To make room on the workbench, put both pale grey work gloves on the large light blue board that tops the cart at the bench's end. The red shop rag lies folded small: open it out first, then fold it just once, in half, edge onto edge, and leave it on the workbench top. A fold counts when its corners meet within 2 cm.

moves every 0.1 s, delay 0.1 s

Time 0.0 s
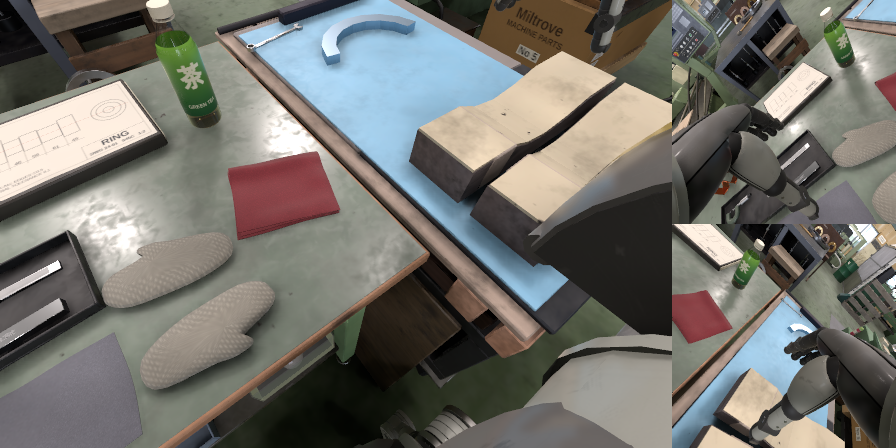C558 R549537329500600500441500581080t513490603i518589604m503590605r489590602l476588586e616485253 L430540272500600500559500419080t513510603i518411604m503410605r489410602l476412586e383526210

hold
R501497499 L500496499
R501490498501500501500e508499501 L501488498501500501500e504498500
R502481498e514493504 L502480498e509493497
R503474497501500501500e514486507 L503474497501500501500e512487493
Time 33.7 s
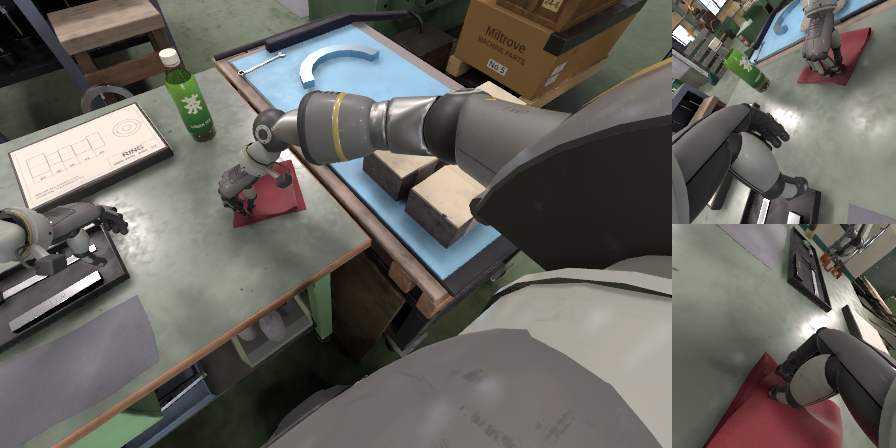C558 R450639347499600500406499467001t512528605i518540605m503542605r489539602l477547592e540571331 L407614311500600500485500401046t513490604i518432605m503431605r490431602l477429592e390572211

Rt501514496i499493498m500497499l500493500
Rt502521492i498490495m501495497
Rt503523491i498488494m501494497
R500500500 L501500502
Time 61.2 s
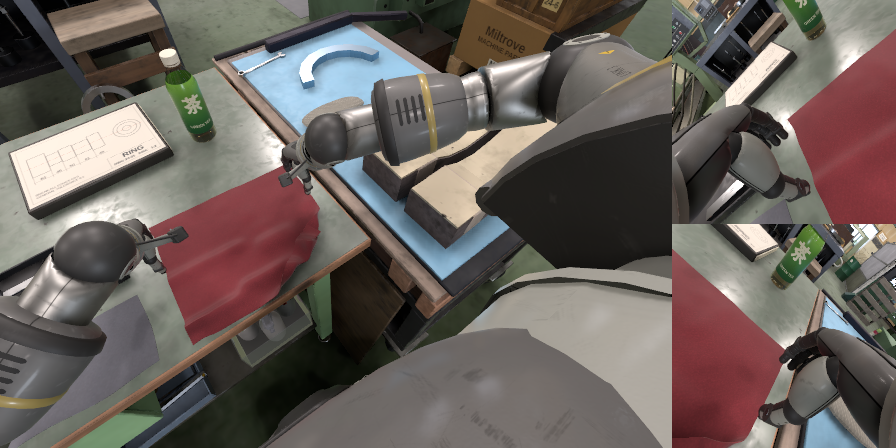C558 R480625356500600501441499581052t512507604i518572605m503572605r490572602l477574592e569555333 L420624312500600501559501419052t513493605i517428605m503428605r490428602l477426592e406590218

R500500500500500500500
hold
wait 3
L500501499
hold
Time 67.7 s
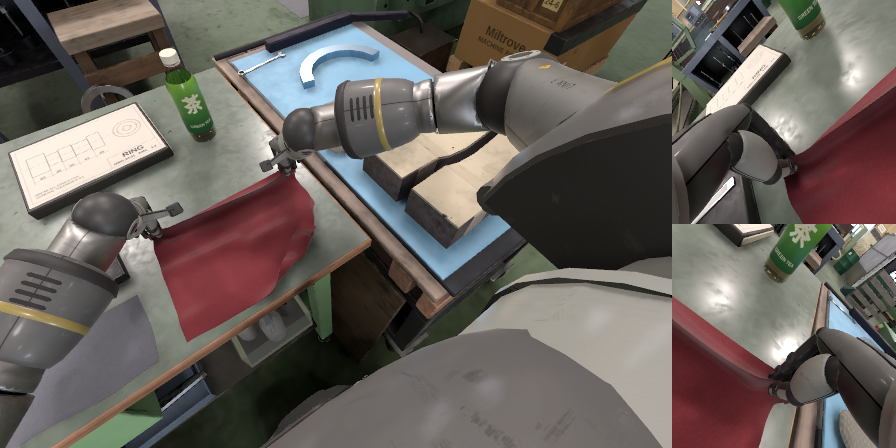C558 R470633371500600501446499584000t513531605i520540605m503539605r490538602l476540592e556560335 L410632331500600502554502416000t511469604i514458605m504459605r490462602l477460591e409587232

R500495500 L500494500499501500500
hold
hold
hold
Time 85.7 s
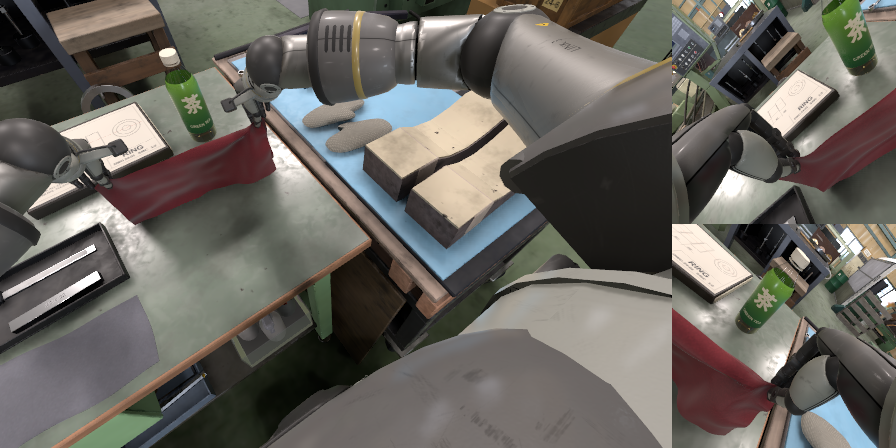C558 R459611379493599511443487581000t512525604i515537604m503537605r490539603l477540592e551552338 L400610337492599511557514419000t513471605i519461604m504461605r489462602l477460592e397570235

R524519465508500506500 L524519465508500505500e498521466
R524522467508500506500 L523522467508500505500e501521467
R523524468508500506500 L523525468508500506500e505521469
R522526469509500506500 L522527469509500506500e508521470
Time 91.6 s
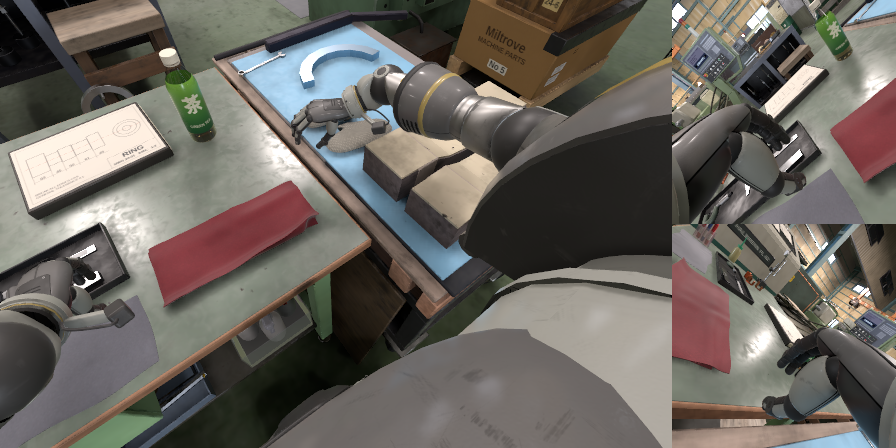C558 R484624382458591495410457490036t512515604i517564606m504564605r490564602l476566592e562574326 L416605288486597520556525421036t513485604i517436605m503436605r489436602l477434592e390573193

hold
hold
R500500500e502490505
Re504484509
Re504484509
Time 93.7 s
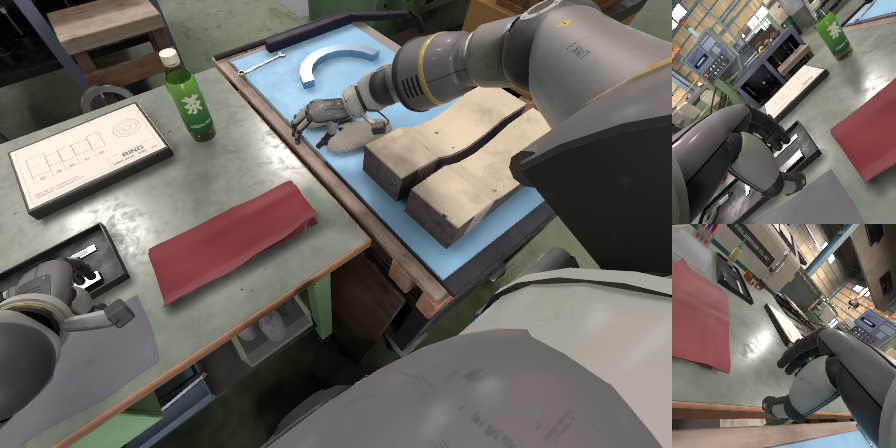C558 R484624382458591496410457491036t512515604i517564606m504564605r490564602l476566592e557547338 L416605288486597520556525421036t513485604i517436605m503436605r489436602l477434592e390572194

R500500494499504498500i500498500m499500500
R502499488499509496500t501508499i500495499m500498500e516487499
R502499483498513495500t500502500i500498500m500498500
R502499481498515495500t500503500i500497500m500499500
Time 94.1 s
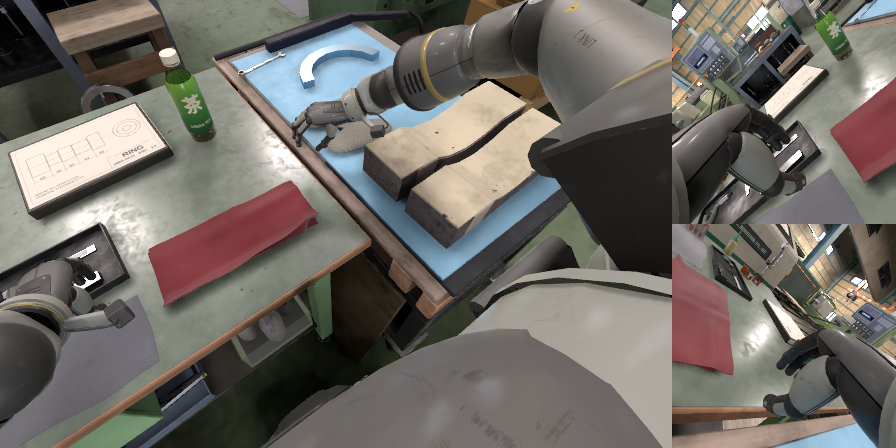C558 R485624378461592498408461500028t513520604i517560605m503562605r490560602l476562592e563542338 L416605288486597520556525421036t513485604i517436605m503436605r489436602l477434592e390572194

R502499479498515494500t500508498i500494499m500497499
R502498479497515494500t500499500i500499500m499500500
R502498480497516494500i500502500m500499500
R502499480498516494500
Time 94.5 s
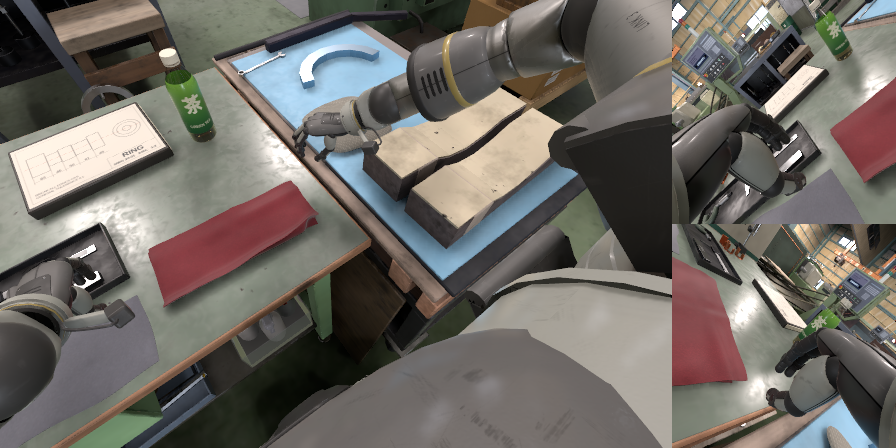C558 R486624370470595503407470523022t513523603i517556605m503560605r490560602l476562592e573539335 L416605288486597520556525421036t513485604i517436605m503436605r489436602l477434592e390572194

R502500480498516494500
R502500480497516494500
R502499480497516494500
R502499481498516493500
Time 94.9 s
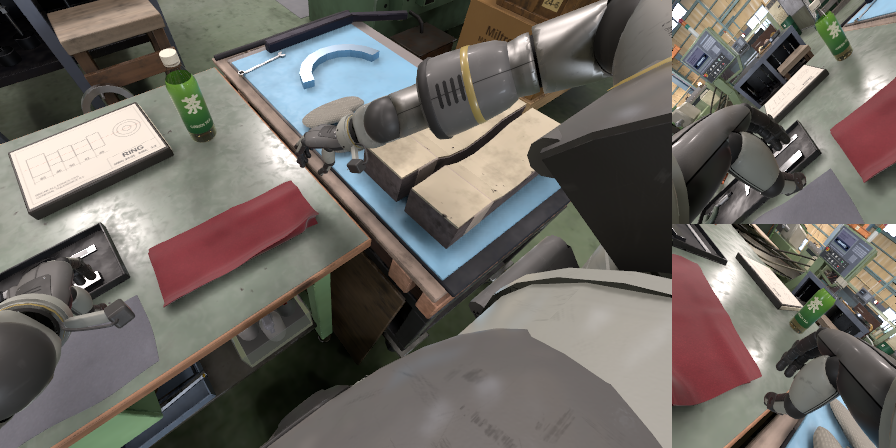C558 R487623361480598505414480547027t513519604i517560605m503560605r490560602l476562592e579542331 L416605288486597520556525421036t513485604i517436605m503436605r489436602l477434592e390572194

R502500481498516493500
R501500480497516494500
R501501479497516494500
R500505480498515494500
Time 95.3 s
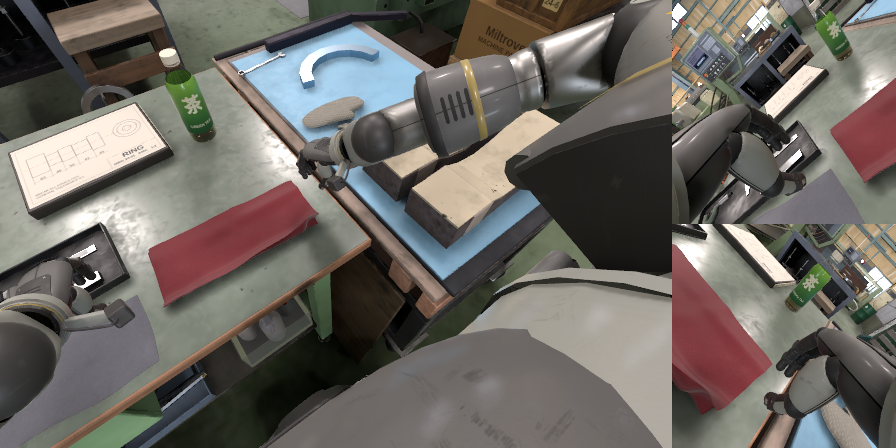C558 R488623352491599505427490567027t513519604i517560605m503560605r490560602l476562592e579545331 L416605288486597520556525421036t513485604i517436605m503436605r489436602l477434592e390572194

R500510480497515495500
R498514482497513496500
R497519485497511497500
R498521489498508498500e484512504
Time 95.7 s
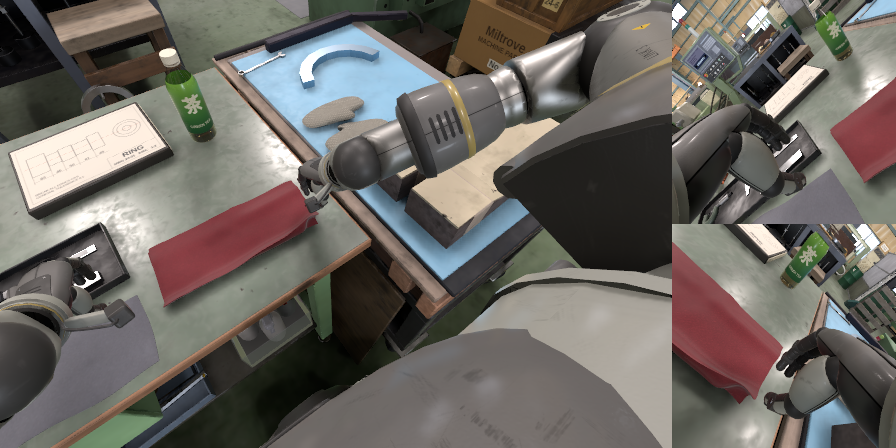C558 R488628343498600502442498581027t513519604i517560605m503560605r490560602l476562592e573551332 L416605288486597520556525421036t513485604i517436605m503436605r489436602l477434592e390572194

R499519494499504499500
R499515498
R500514499
R500510500
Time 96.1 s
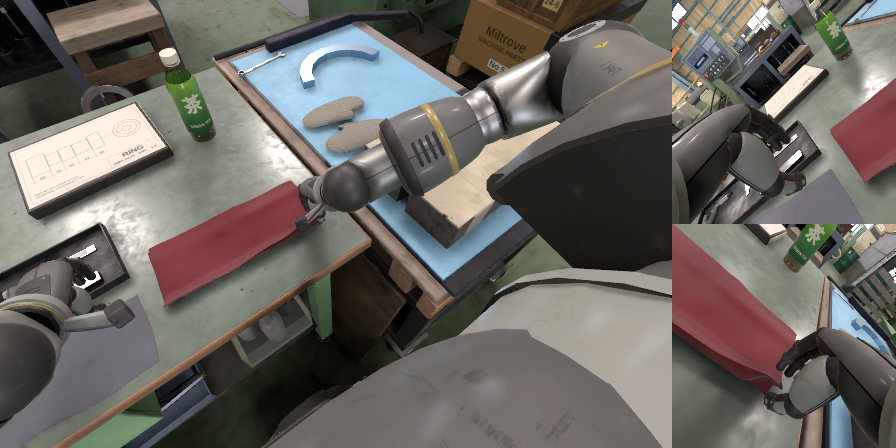C558 R488636341500600500447500585027t513519604i517560605m503560605r490560602l476562592e569554333 L416605287486597520556525421036t513485604i517436605m503436605r489436602l477434592e390572194

R500505500
hold
hold
Rt500501500i500499500m500499500r500498500l500498500
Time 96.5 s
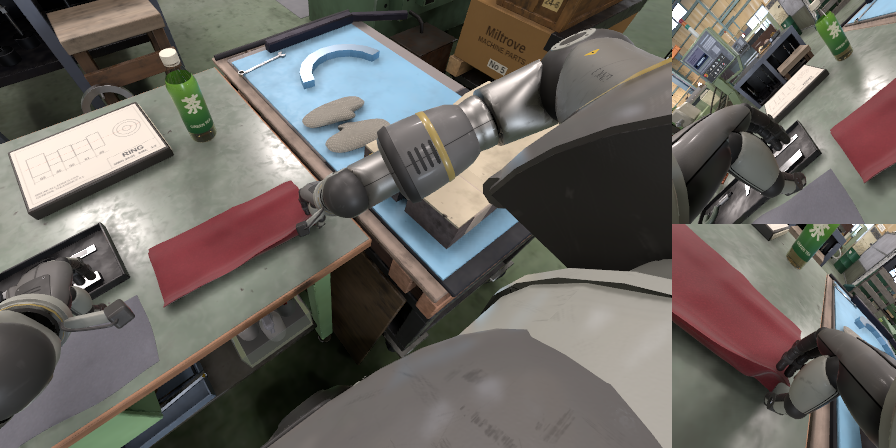C558 R488638341500600500447500584027t513519604i517560605m503560605r490560602l476562592e569555333 L416605287486597520556525421036t513485604i517436605m503436605r489436602l477434592e390572194

Rt500504500i500495500m500496500r500495500l500494500
Rr500495500
Rt500504500i500495500m500496500r500495500l501495500
Rt500503500i500495500m500496500r500495500l501495500
Rt500503500i500495500m500496500r500495500l500495500
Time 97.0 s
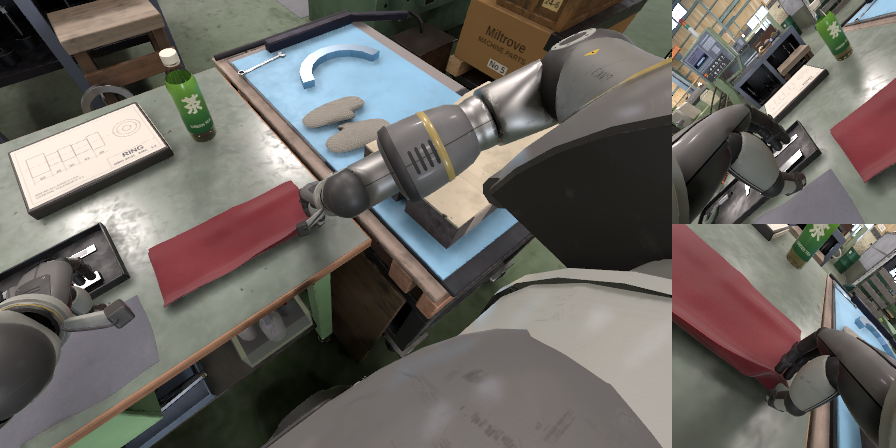C558 R488638341500600500447500584018t513524604i517554605m503555605r490554602l477556592e569555333 L416605287486597520556525421036t513485604i517436605m503436605r489436602l477434592e390572194

Rt500503500i500495500m500496500r500495500l500495500
Rt500503500i500495500m500496500r500495500l500495500
Rt500503500i500495500m500496500r500495500l500495500
Rt500503500i500494500m500496500r500495500l500495500
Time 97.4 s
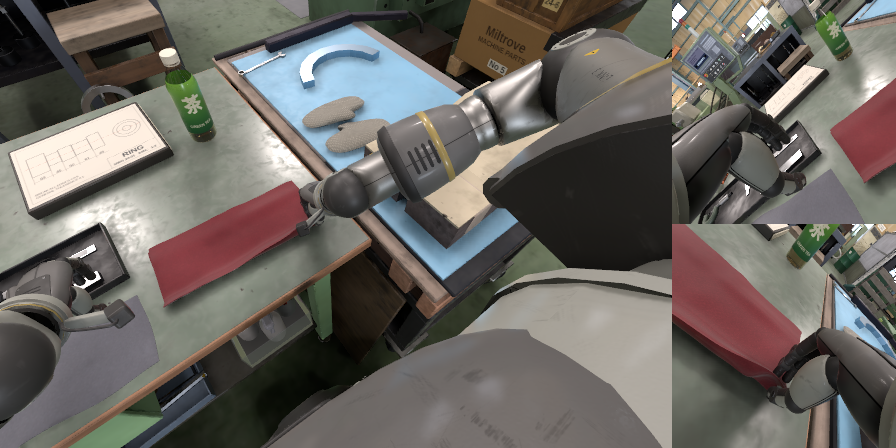C558 R488638341500600500447500584010t513527604i517548606m503551605r490548602l477550592e569555333 L416605287486597520556525421036t513485604i517436605m503436605r489436602l477434592e390572194

Rt499504500i500494499m500496500r500494500l500495500
Ri500494499m500496500r500494500l500495500
Rt500504500i500495499m500496500r500494500l500495500
Rt500504500i500496499m500495500l500495500
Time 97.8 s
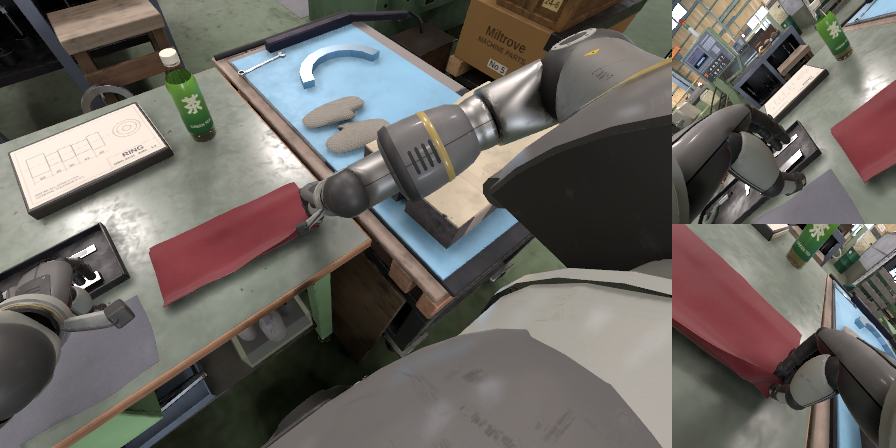C558 R488638341500600500447500584002t512530604i517543605m503546605r489541603l476544592e569555333 L416605287486597520556525421036t513485604i517436605m503436605r489436602l477434592e390572194

Rt500505500i500496499m500495500
Rt500507500m500495500
Rt500504499i500498499m500497499
Rt501512497i499493498m500496498
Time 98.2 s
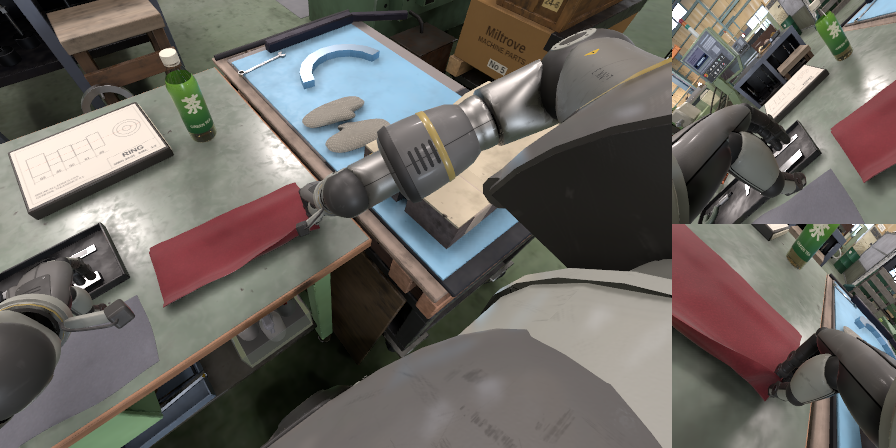C558 R488638341500600500447500584000t513530606i518543606m503543607r490538603l476540592e569555333 L416605287486597520556525421036t513485604i517436605m503436605r489436602l477434592e390572194

Rt502520493i499489496m501493497
Rt502524490i498487494m501492496
Ri498487494
R502500497503501501500
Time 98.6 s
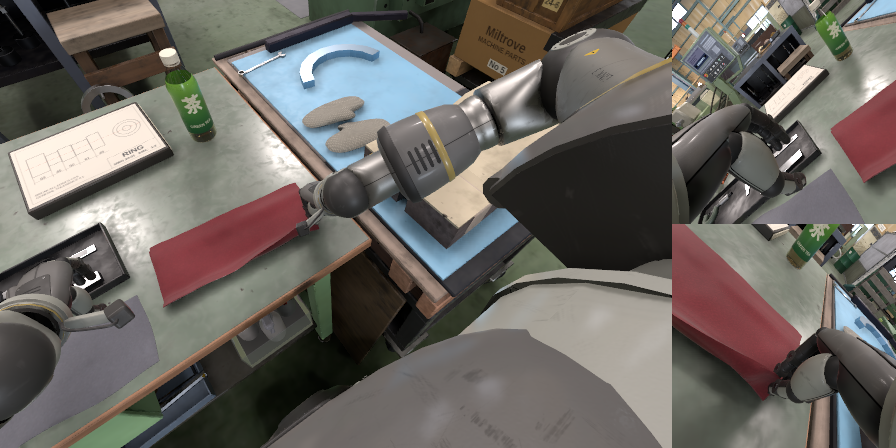C558 R488638341500600500447500584000t514532605i520542605m504543607r490538603l476539592e569555333 L416605287486597520556525421036t513485604i517436605m503436605r489436602l477434592e390572194

R504500493505501503500t501523491
R506500491507500504500
R506499490508500505500
R506499489508501505500
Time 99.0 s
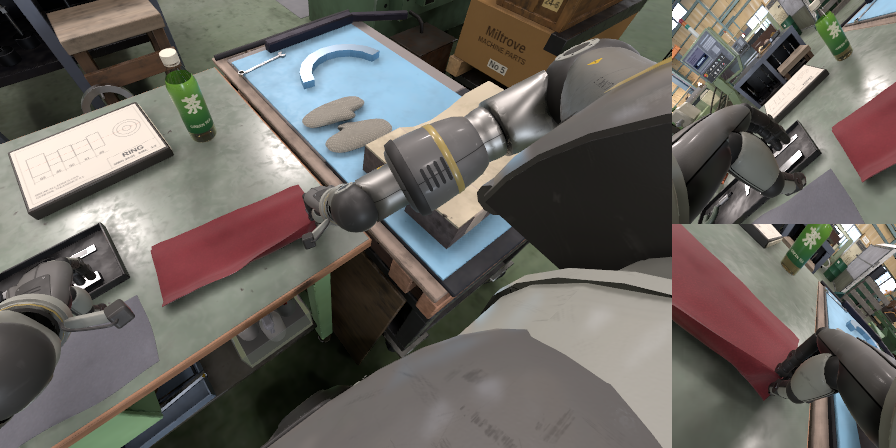C558 R490638338494599510448488584000t513532605i518542606m504543606r490538602l476539592e572557330 L416605287486597520556525421036t513485604i517436605m503436605r489436602l477434592e390572194

R506499489508501505500
R506500491507501504500
R504500494505500503500
R502500497
